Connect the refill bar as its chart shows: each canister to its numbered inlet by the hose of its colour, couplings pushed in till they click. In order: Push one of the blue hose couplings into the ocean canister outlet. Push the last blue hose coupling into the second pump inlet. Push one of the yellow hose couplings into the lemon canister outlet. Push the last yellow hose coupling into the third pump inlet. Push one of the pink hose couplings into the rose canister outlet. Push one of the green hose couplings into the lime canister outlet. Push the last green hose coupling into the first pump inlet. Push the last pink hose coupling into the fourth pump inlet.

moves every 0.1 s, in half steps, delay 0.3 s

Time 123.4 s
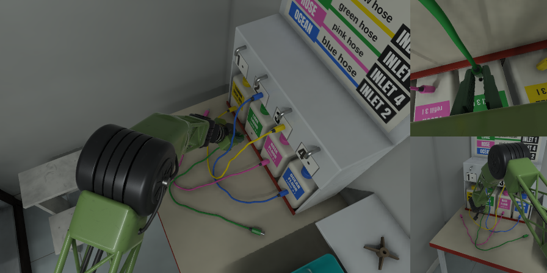C561 R531748380563572528459500591016e466614293

R507498502
hold
hold
hold
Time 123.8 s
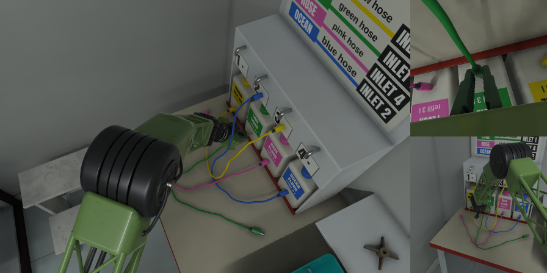C561 R534747381563572528459500591016e467614292

R503500500
R507500502
R508500504
R509500505
R511500507
R512500505
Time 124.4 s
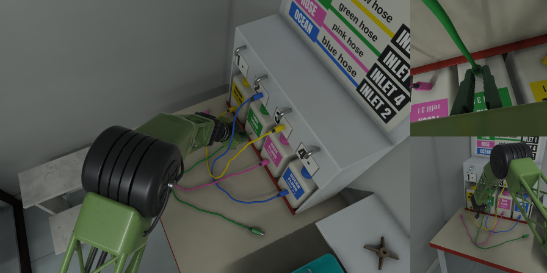C561 R535747381563572528460500591016e468614292

R512500505
R514500507
R515500506502500499500
R516500507
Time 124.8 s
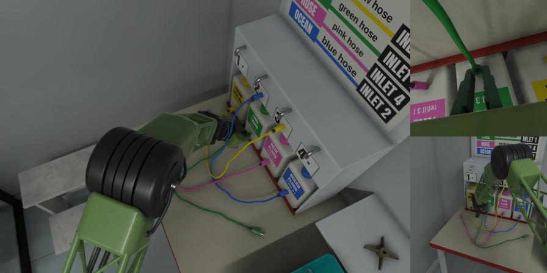C561 R537747382563572528459500591016e469615292

R513500507
hold
hold
hold
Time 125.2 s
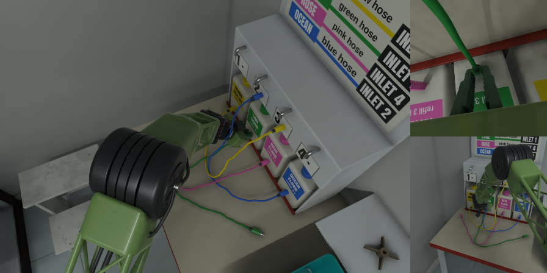C561 R538747383563573528459499591016e470616292

R504500502
R500500500500500497514
R500500500500500497513
hold
hold
